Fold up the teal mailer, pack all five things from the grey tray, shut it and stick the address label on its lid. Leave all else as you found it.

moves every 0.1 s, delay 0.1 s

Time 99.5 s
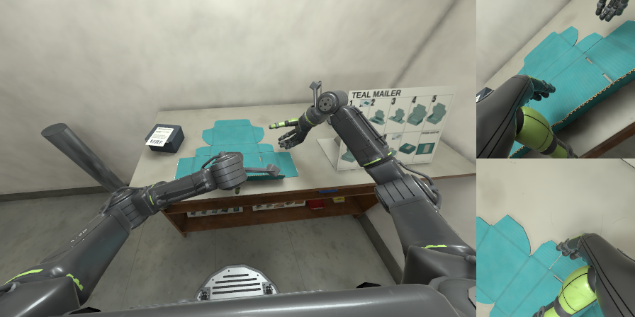C549 R539605375413548513550582528096t515488623i521606624m504606626r487607622l472604602e598587295 L499616332501600509501509400096t515512623i521394624m504394626r488393622l472396602e429600293 E496549

L500499486 B513500500
L500499487 B512500499
L500499488 B510500499
L500499491 B508500500
L500499494 B505500501
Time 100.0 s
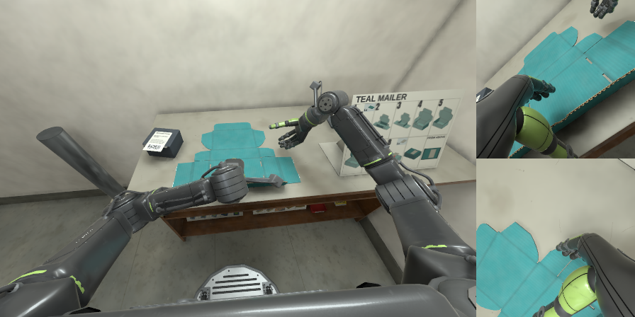C549 R539605375413548513550582527096t515488623i521606624m504606626r487607622l472604602e598587295 L500616324501600509501509400096t515512623i521394624m504394626r488393622l472396602e430602291 E496549

hold
L499499498
hold
hold
hold
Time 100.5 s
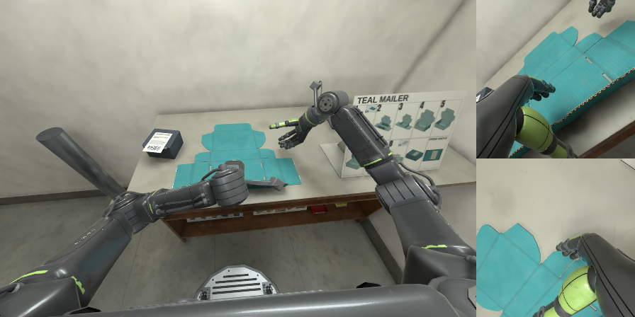C549 R539605375413548513550582528096t515488623i521606624m504606626r487607622l472604602e598587295 L500616323501600509501509400096t515512623i521394624m504394626r488393622l472396602e430602292 E496549

hold
hold
hold
hold
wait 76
R500502504498502503500t500518502i500488502m500488500r500488500l500492504 L499500499501501500500t500487501i500511501m500512499r500512500l500509504
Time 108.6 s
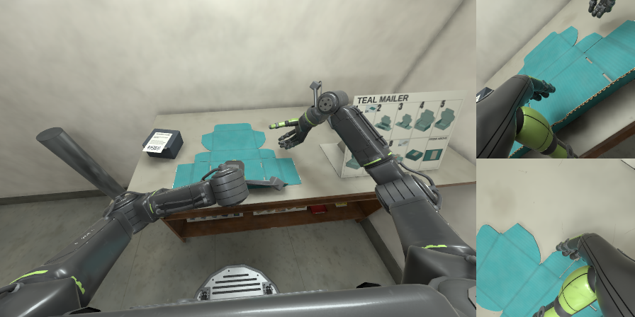C549 R539605375413548513550582528096t515488623i521606624m504606626r487607622l472604602e598587295 L500616323501600509501509400096t515512623i521394624m504394626r488393622l472396602e430602292 E496549

R500505510497505505500 L499502499502501500500
R500507515495507508500t500515501i500487501m500489500r500489500l500493503 L499503499502501500500t500486501i500513500m500511500r500511500l500507503
R499508518494508510500t500511500i500491500m500489500r500489500l501495502 L499503499503502500500i500511500m500513501r500511500l501508503
R500509520494509510500t500512500i500491500m500489500r500489500l501485503 L499504498503502500500i500512500m500512501r500512500l501519503
R500509520494509510500t500513499i500491499m500488499r500489500l500480503 L499504498503502500500t499498498i500512500m500512500r500511500l500519502
